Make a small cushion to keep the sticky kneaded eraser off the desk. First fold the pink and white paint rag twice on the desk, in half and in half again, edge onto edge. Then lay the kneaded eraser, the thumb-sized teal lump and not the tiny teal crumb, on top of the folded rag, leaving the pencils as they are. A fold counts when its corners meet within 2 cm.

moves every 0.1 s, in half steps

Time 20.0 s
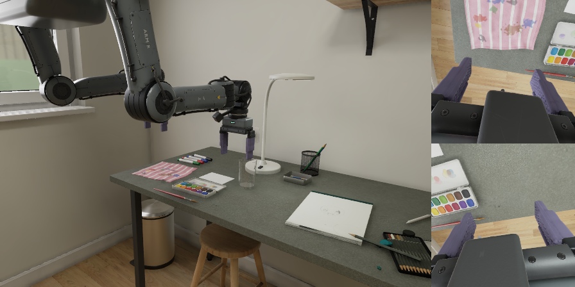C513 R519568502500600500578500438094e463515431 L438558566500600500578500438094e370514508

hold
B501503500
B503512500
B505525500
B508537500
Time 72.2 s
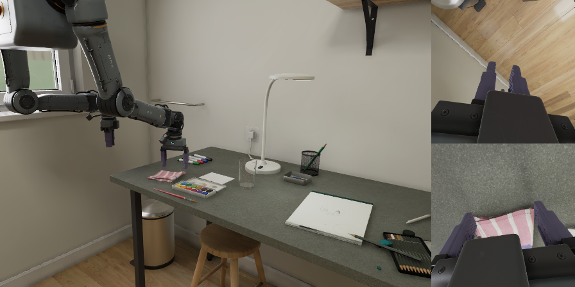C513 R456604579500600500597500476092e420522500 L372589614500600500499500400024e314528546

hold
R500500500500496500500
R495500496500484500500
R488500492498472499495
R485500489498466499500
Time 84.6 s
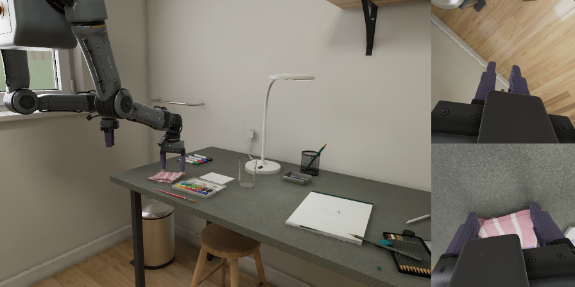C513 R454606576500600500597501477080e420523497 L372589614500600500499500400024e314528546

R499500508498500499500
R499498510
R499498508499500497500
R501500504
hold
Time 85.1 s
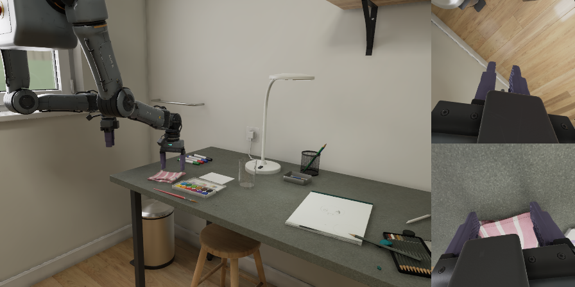C513 R454606578501600499597499477080e421522499 L372589614500600500499500400024e314528546

hold
hold
R496504499500500500503
R494508498501502498500
R494510498
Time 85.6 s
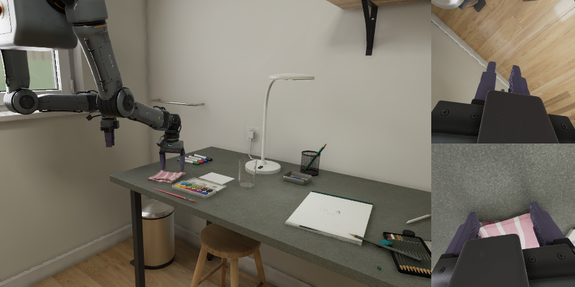C513 R453607578502600499597498476082e420523499 L372589614500600500499500400024e314528546

R496512499
R500512500
R500512500
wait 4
R499506497
R499506497500500500504
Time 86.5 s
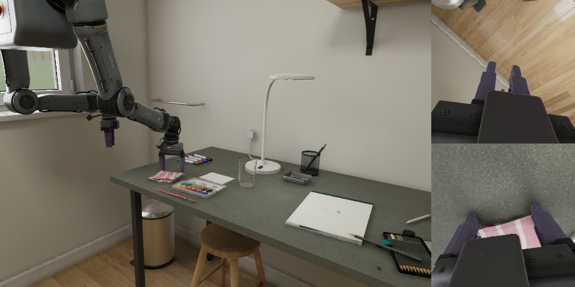C513 R453609578501600500597499476083e420522500 L372589614500600500499500400024e314528546

R496506499
R496506499501500498507
R494506500
R492506499500500500504
R492508499
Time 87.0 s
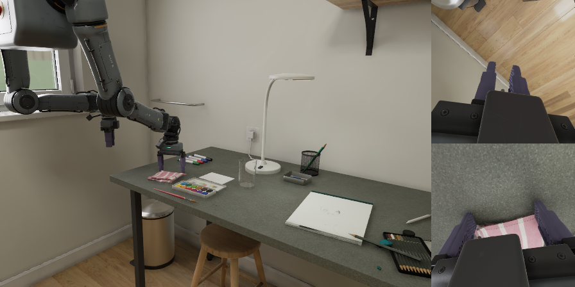C513 R453609578501600500597499476093e420522500 L373589614500600500499500400024e314528546

R492508497
hold
R495506496
hold
R497506497
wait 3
R498496499500500500493
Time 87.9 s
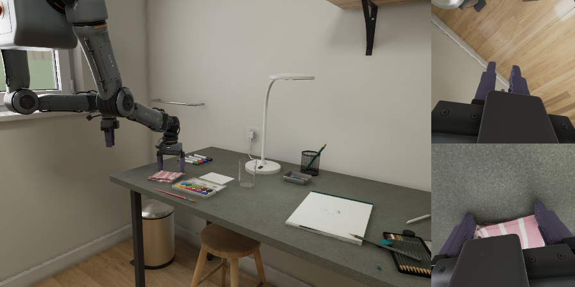C513 R452609578501600500597499476093e420522499 L373589614500600500499500400024e314528546

R497490501500500500490
R498482506
R501476509499502497500
R511468506500512500497
R520462496499522502500
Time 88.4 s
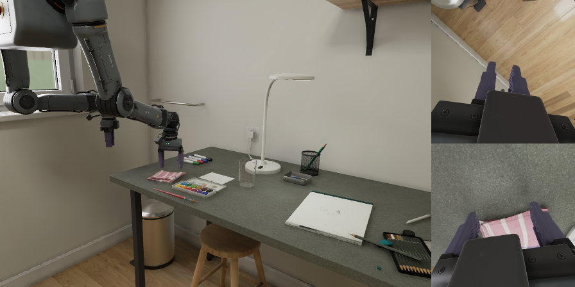C513 R453603580501600500596499473080e420523499 L372589614500600500499500400024e314528546

R533468484499528502500
R541478478500528500500
R527488484500518500500
hold
hold
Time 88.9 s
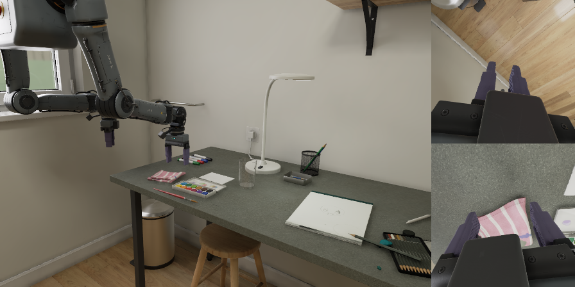C513 R459598576501600500589499455080e420523497 L372589614500600500499500400024e314528546

hold
R511500497500498500503 L528502486500484500500
R523500495501494498505 L558506473500470500497
R530500493499494497500 L570508468500464500500
R527500494499494497507 L568506468500464500500
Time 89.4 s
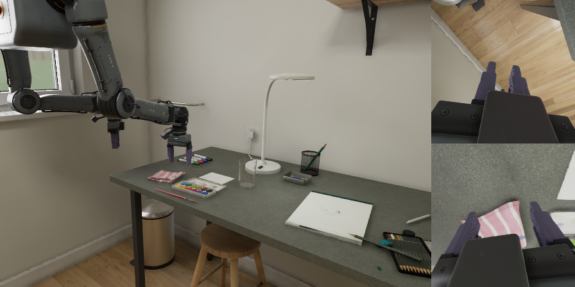C513 R463598575502600499591498458080e422523497 L382590609499600500517500401024e316528549

R523500495501492498500 L566506467500464500500
R521500492500492500500 L568506468501464498500
R525500494498494499500 L568508468501464498500
R525500494499494497504 L567506470500464500500
R525500494499494497500 L567506470500464500500
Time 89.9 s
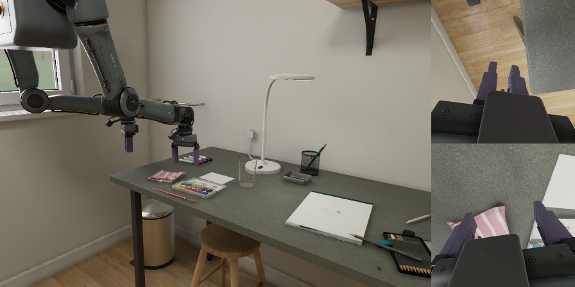C513 R470598574503600499593497464091e425522497 L401592601499600500550501413021e324527554

R523500493501494498500 L563506470501466498500
R514500496 L538504481499478497497
L513500494498494499497
L497500501500500500497e496500511
L497500501500500500497e494500517
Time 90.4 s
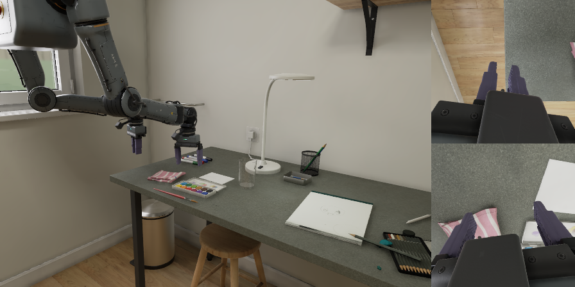C513 R473598572504600499594496467091e427522497 L409592596500600500563500423018e329526556

L497500501500500500500e499498515
Le503498511
Le506498515
Le507496517
Le508494520
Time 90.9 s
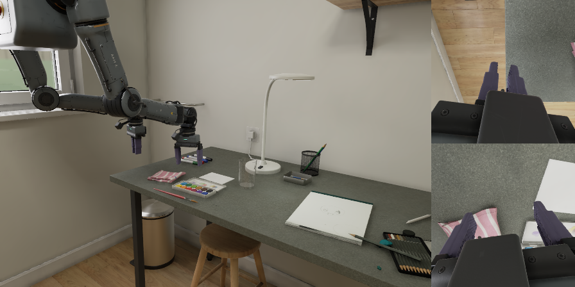C513 R473598573504600499594496467091e427522497 L409592596500600500563500423018e330526560

Le510494522
Le511494525
Le512492527
R502500501500500500503 L504500499e513490530
R511500499498498499500 L527502488500486500500e525490521
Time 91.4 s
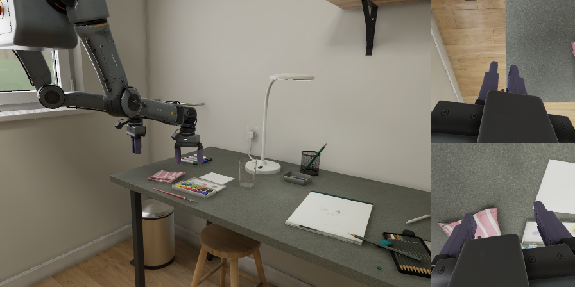C513 R473598573504600499594496467091e427522497 L410592596500600500563500423018e332523568

R520500496498494499500 L551506475500470500500e535490509
R526500492499494497500 L566508467498464499500
R526500492501494498500 L568510466498464499500
R521504494500494500500 L561514470500466500500
R516508495499494497500 L558516473501466498500
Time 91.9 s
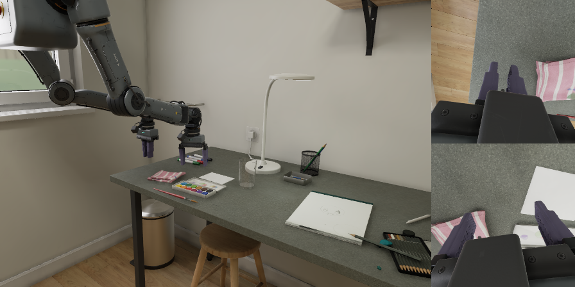C513 R479598571505600499596495472094e430521497 L426595589499600500584500446018e344520569

R509510497499494497500 L555520474501468498500
R504514499500494500500 L553526473500468500500
R502516501500496500500 L553528473500468500500
R500514500501496498500 L551524475501470498500
L531514483501482498500
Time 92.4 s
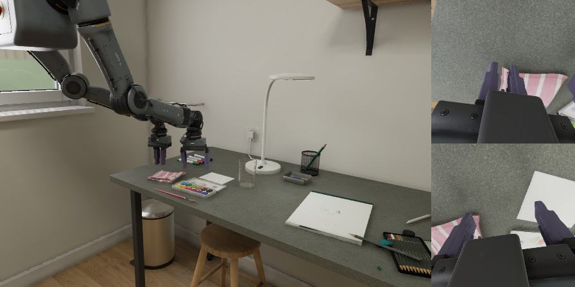C513 R481602571507600498597493477094e431521498 L440602582500600500597500474018e359513567

L511506493
hold
hold
R500510500 L501508504
R500520500 L502518507502500501500e518484510
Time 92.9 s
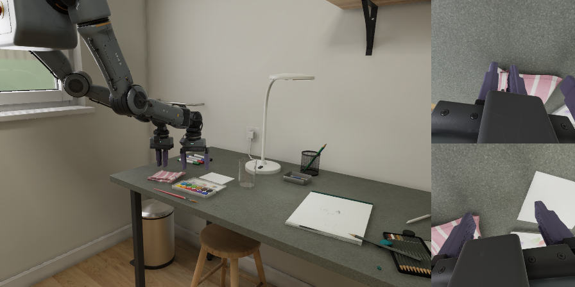C513 R480603571507600499597493477094e431521498 L442604581500600500597500476018e361511567

R500522500 L502520507e522482511
R502518501 L501518503e516484508
R500514500 L499514497e513488504
R500512500 L500510500e512488502
L499506502e506494502
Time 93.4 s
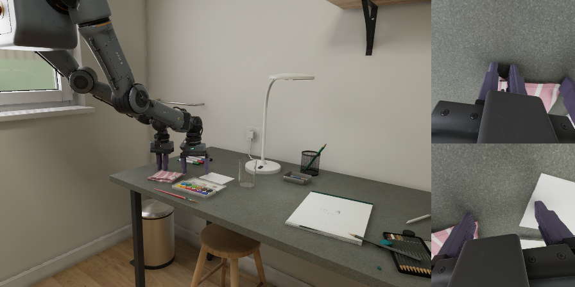C513 R480608571507600499597493477094e432520500 L442608582500600501597500476018e366507569

R500504500 L500502500e499498502
L497500495e496502499
L498500493
hold
hold
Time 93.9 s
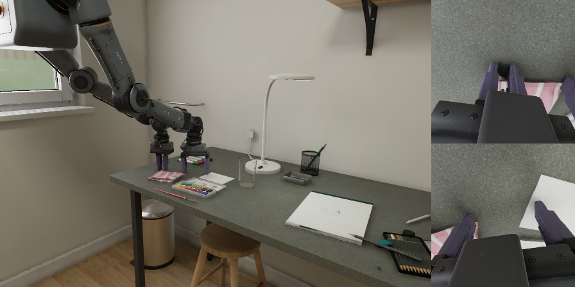C513 R481608571506600499597494477094e433520500 L442608581500600501597500476018e366507568

L500504500
L498506499
L498504499
hold
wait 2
L500504500e507492504
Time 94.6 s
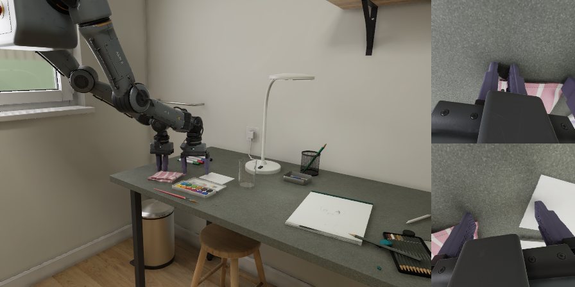C513 R481608571506600499597494477094e433520500 L442609581500600501597500476018e367507568

L498506499500498500495
L494504498
L492504499500500500491
L489504501
L489506501500500500497
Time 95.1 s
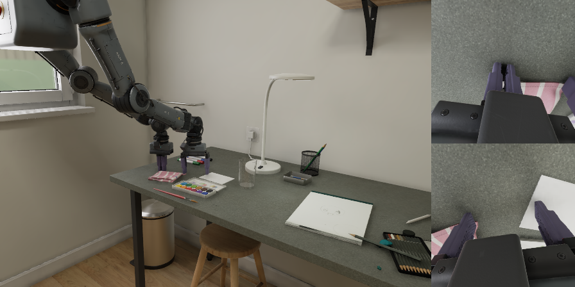C513 R481608571506600499597494477094e432520500 L441609581500600500597500477008e366508569

L489506501
L492506499500500500505
L492506499
hold
hold
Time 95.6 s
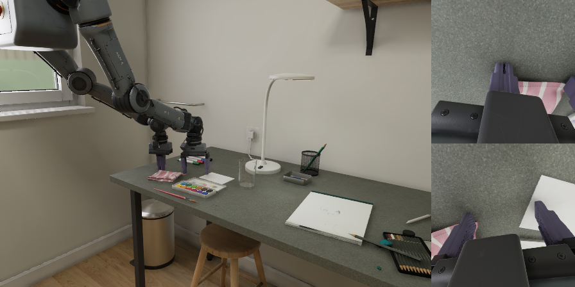C513 R481608571506600499597494477094e432520500 L440609581501600500597499477002e364509569

hold
hold
hold
L496498501
L495494503
L499490510
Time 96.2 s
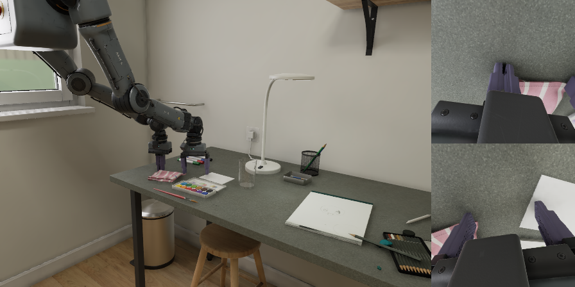C513 R481608571506600499597494477094e432520500 L440608582500600500597500477005e363509570

L503486516
L505474516
L504466514
L501478509
L501494503
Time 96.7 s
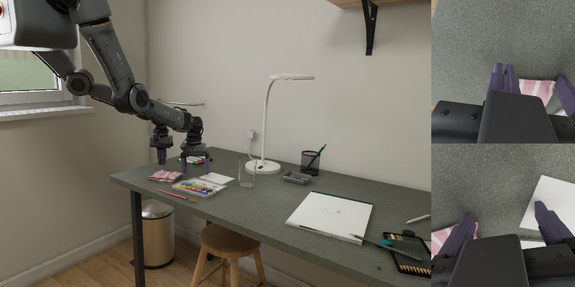C513 R481608571506600499597494477094e432520500 L441602585501600500597499477005e361510571

hold
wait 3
L498500499
hold
hold
hold
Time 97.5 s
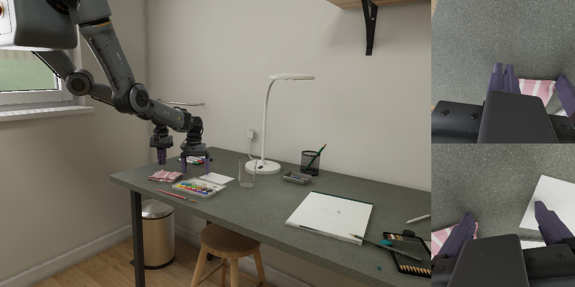C513 R481608571506600499597494477094e432520500 L441602585501600500597500477005e361510571

R499496497 L487480506499514502500
R499488497 L472462514499528502500
R498482499 L455468515500532500500
R498482499 L444482509500532500500
R498482499 L438490503500532500500
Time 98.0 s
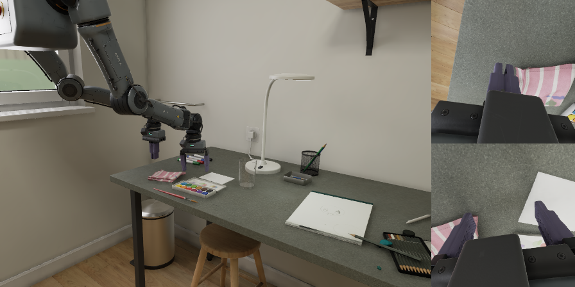C513 R480604571507600499597493477094e432521498 L430595587500600501588500453005e351516573

R496482499 L438492503499532502500
R491480497499504502500 L437492504499532502500
R485480493501508504500 L440492503500532500500e456516500
R482482492502508507500 L438492503499532502500
R480484491500508506500 L437492504499532502500
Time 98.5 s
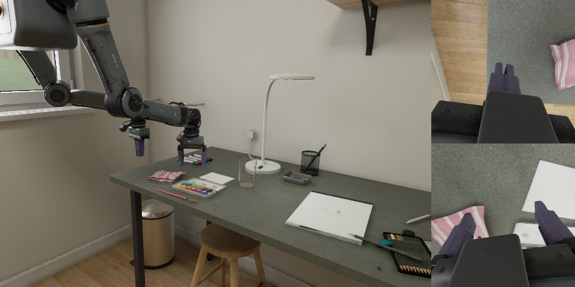C513 R477599569503600499596497472094e428522495 L413593588500600500570500428005e337522572

R480482491501508504500 L438492503499532502500e458516475
R480484491501506504500 L442494504499530502500e464516463
R488492492501504504500 L464498501497518501500e480510472
R499496497 L490500499500506500500e495504490
L504498501
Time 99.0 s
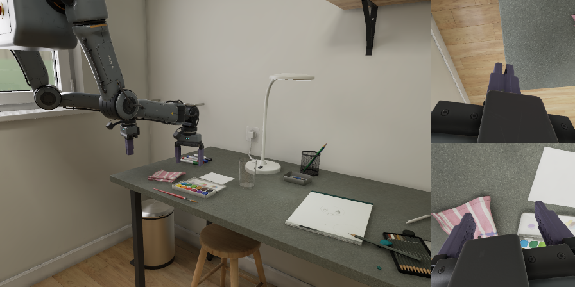C513 R474596568500600500595500468094e425524493 L404592588500600500556500417005e329525566

hold
hold
hold
R479504506501516498487
R458506511501532498475
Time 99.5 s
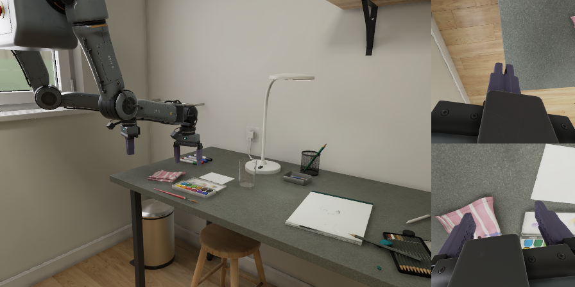C513 R471596568501600500592499460094e424524493 L404592589500600500556500417005e329525566

R449508515500536500500
R452508518500536500462
R453508516500538500500
R451508515500538500477
R449508515500536500500
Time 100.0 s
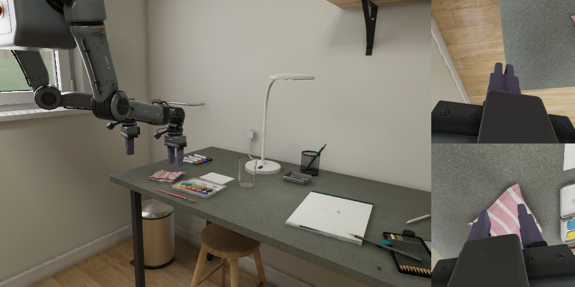C513 R457598573501600500572499431044e418525494 L404592588500600500556500417005e329525566

R456506513500532500500
R474504508500520500500
Re504500493
hold
R501500498500500500490e510502489
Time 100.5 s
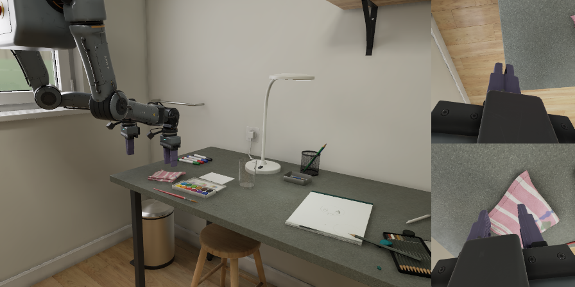C513 R452599574501600499563499422044e416525494 L404592588500600500556500417005e329525566

R484502505502512501500e505502491
R465504510500526500500e492502497
R456508513500534500500e483500507
R456514513500534500500e482498511
R470518509500524500500e486498510
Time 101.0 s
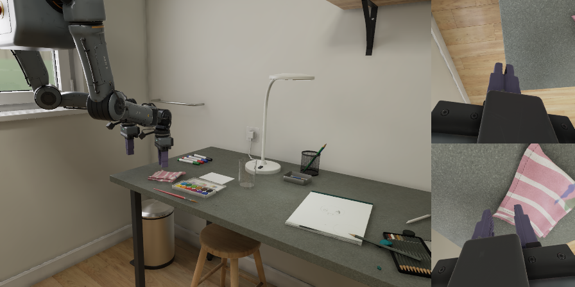C513 R443602577501600499541499409034e414525494 L404592589500600500556500417005e329525566

R485522506
R497524501
R500524500
R498518499
hold
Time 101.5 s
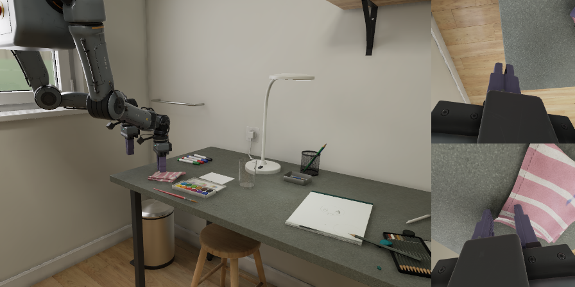C513 R441607577501600499540499408034e413524496 L404592588500600500556500417005e329525566

hold
hold
hold
R500500500500500500466
hold
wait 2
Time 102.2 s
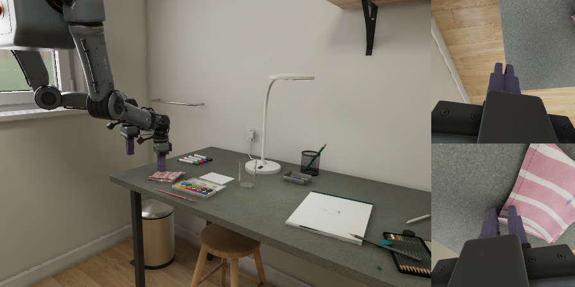C513 R442607577501600500540499408010e413524496 L404592588500600500556500417005e329525566

hold
hold
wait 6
R502500501
Re513502492
Re524502485
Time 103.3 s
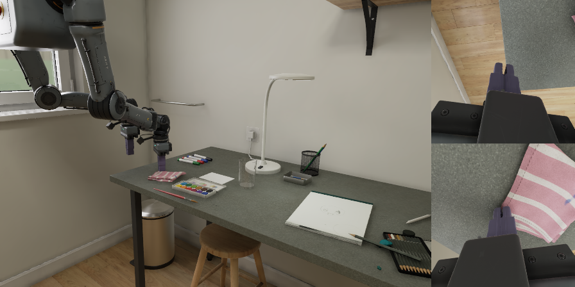C513 R442607577501600499540499408001e414524496 L404592589500600500556500417005e329525566

Re525500487
R500500500e524500491
Re527500494
Re527498496
Re527494501
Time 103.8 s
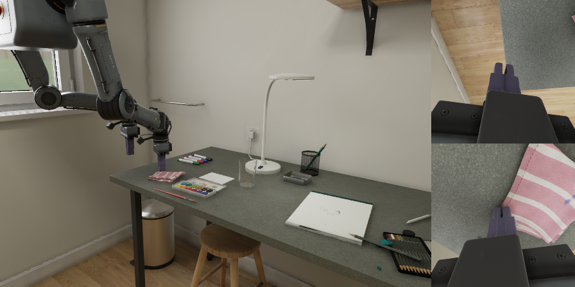C513 R442607577501600500540499408001e422524494 L404592588500600500556500417005e329525566

Re528492503
R501490498503500503500
R502474494505500504500
R504466487507502504500e487510475
R510462482509502505500e483510469
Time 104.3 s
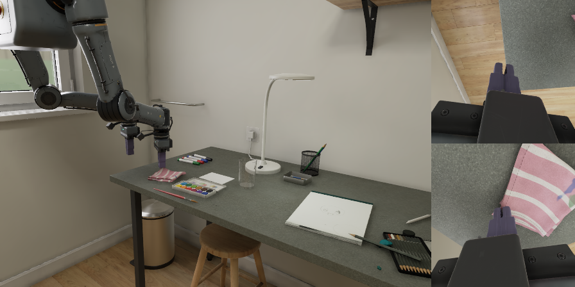C513 R442601575498600504539504408001e424525490 L404592589500600500556500417005e329525566

R517460474508502507500e473510468
R520460465510502508500
R523468457511502506500
R527476450511500506500
R530488447510502508500
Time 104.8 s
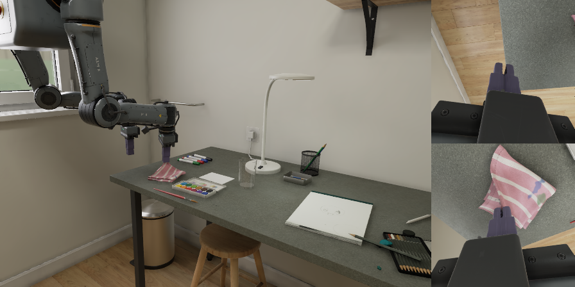C513 R449592564492599515537516409001e414527481 L404592588500600500556500417005e329525566

R528500448510502508500
R527510450511502506500
R527516452511502506500
R518512466507502504500
R506506487
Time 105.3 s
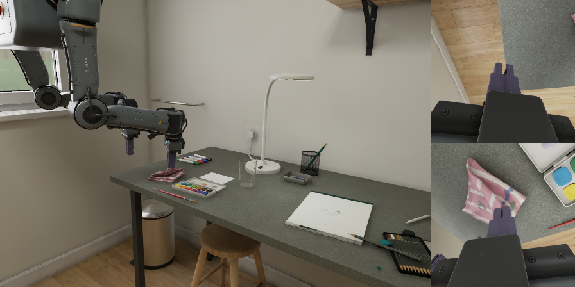C513 R455595552487597523534526410001e406527478 L404592588500600500556500417005e329525566

L499500502
R500500500
hold
hold
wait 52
L537508489500506500508e521494507
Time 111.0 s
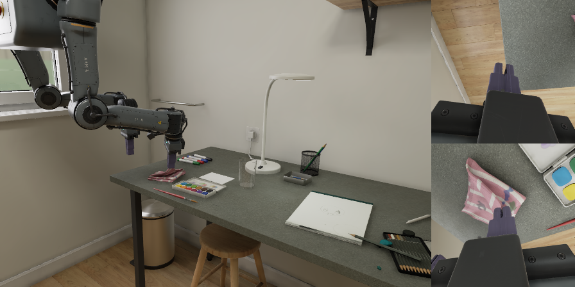C513 R455595553488597523534526410001e406527478 L404592589500600500556500417005e329525566

L573518478498510499515
L589520473498510499500
L586520476500512500523
L584520475501512498500
L582520475501510498508
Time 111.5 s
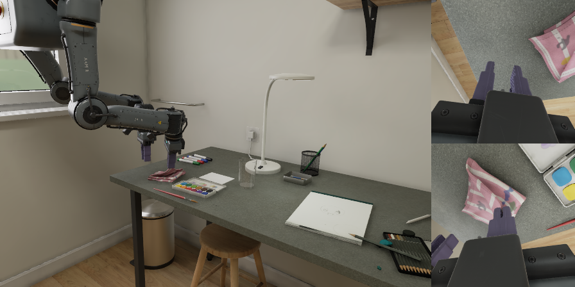C513 R455595553488597523534526410001e406528478 L425597582499600500548500412028e346518573

L568526478500508500500
L551532485
L530534493501502498500
L514532496
L505528497
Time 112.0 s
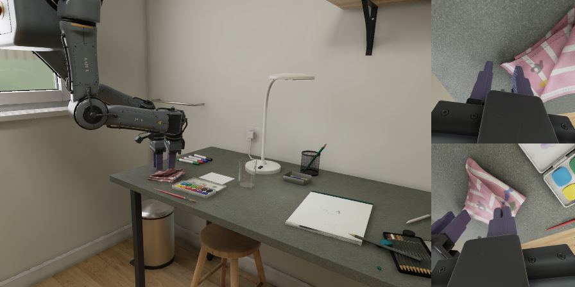C513 R455595553488597523534526410001e406528478 L437606579499600500544500410032e361510573

L503524499
L502514501
hold
hold
R500500500
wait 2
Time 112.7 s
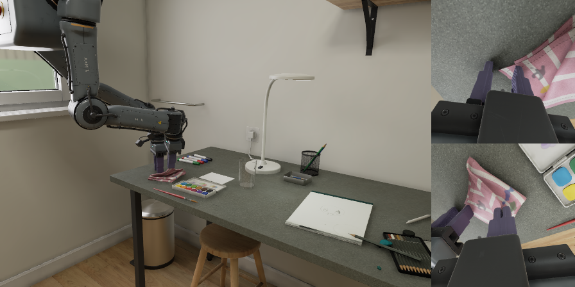C513 R455595553488597523534526410001e406528478 L438609579500600500544499410032e363508572

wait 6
L496504501500500500468
hold
hold
hold
hold
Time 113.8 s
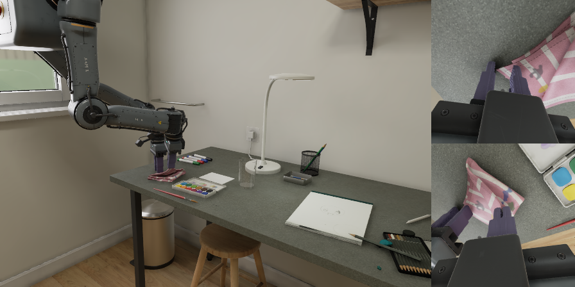C513 R456595553488597523534526410001e406528478 L438609579501600499544499410019e363509572

hold
hold
hold
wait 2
L497490503496498499500
L496482507491498497525
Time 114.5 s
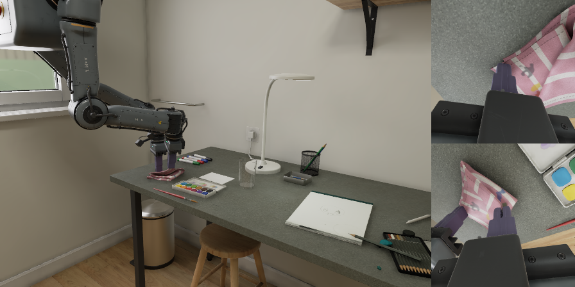C513 R456595552488597523534526410001e406528478 L438608579501600499544499410000e362509573

L496484513491498497500
L497490516492500497500
L501502511494500498500
L501516504
L501520498
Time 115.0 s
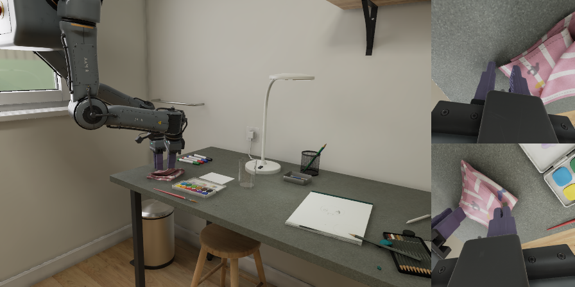C513 R455595553488597523534526410001e406528478 L437607582503600492545491411025e361509575

L498520499
L500512500
hold
hold
hold
L499506502
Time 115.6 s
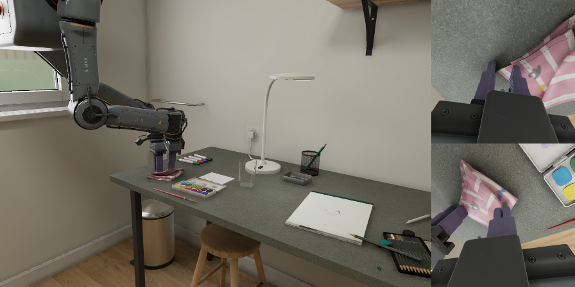C513 R455595552487597523534526410001e406527478 L437609581503600492545492411025e363508574

L499504502500500500475
hold
hold
hold
hold
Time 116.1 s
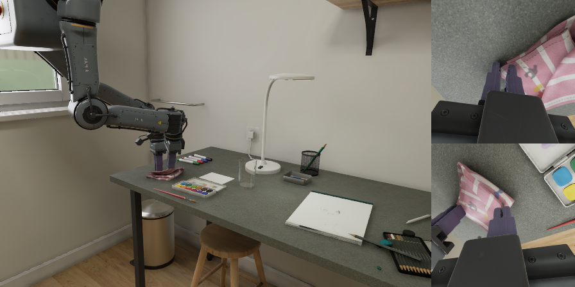C513 R455595553488597523534526410001e406528478 L437609582503600492545491411006e362508574

hold
L496506499500500500500
hold
L496508499
L496510499
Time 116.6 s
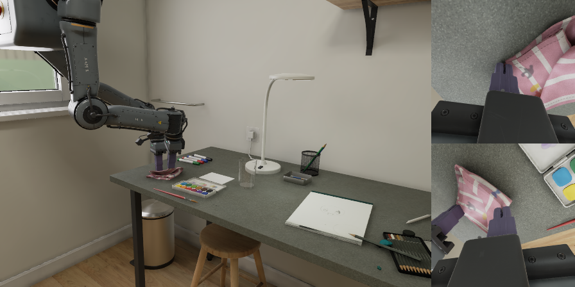C513 R455595553488597523534526410001e406527478 L438609582504600492545491411002e363508574

hold
hold
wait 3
Le509492505
Le514486509
R503492503 L494496500499496502500
